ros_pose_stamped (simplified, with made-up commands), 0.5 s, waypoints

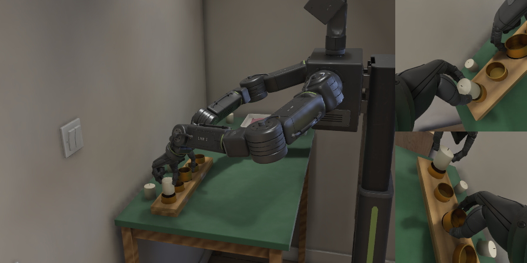R 543 186 65, 1 -2 -100, 76 65 -1, 43, tips 12 9 104, 21 63 105, 5 64 105, -9 36 47, -18 35 43. L 542 345 104, -1 -1 -100, -99 16 1, 33, tips 13 -13 104, 19 -59 105, 5 -58 105, -8 -36 47, -18 -35 43. Base. Camera -6 1525 749, 32 -88 -35, -94 -33 -5
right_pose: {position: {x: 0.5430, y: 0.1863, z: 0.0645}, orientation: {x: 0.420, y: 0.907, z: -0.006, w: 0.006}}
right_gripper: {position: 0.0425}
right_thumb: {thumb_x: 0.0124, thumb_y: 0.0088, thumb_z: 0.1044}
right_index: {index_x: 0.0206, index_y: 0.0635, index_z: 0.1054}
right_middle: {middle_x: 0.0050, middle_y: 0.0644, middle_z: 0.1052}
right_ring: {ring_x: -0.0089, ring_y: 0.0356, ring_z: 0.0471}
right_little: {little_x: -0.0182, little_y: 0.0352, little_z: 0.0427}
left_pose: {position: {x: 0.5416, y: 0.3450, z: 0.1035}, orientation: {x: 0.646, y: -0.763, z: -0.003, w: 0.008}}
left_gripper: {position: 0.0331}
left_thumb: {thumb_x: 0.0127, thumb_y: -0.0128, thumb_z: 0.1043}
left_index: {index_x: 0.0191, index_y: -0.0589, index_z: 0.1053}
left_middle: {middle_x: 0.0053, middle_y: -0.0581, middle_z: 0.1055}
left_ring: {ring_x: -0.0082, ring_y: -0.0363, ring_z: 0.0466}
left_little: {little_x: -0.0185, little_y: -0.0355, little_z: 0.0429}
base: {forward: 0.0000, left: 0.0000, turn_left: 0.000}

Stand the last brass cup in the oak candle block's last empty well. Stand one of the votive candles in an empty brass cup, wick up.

right_pose: {position: {x: 0.5433, y: 0.1865, z: 0.0578}, orientation: {x: 0.420, y: 0.907, z: -0.005, w: 0.006}}
right_gripper: {position: 0.0277}
right_thumb: {thumb_x: 0.0135, thumb_y: 0.0247, thumb_z: 0.1024}
right_index: {index_x: 0.0189, index_y: 0.0560, index_z: 0.1036}
right_middle: {middle_x: 0.0048, middle_y: 0.0565, middle_z: 0.1029}
right_ring: {ring_x: -0.0081, ring_y: 0.0349, ring_z: 0.0478}
right_little: {little_x: -0.0178, little_y: 0.0352, little_z: 0.0426}
left_pose: {position: {x: 0.5421, y: 0.3448, z: 0.1043}, orientation: {x: 0.646, y: -0.763, z: -0.002, w: 0.008}}
left_gripper: {position: 0.0184}
left_thumb: {thumb_x: 0.0136, thumb_y: -0.0285, thumb_z: 0.1015}
left_index: {index_x: 0.0181, index_y: -0.0500, index_z: 0.1033}
left_middle: {middle_x: 0.0058, middle_y: -0.0502, middle_z: 0.1031}
left_ring: {ring_x: -0.0082, ring_y: -0.0360, ring_z: 0.0467}
left_little: {little_x: -0.0179, little_y: -0.0346, little_z: 0.0428}
base: {forward: 0.0000, left: 0.0001, turn_left: 0.000}
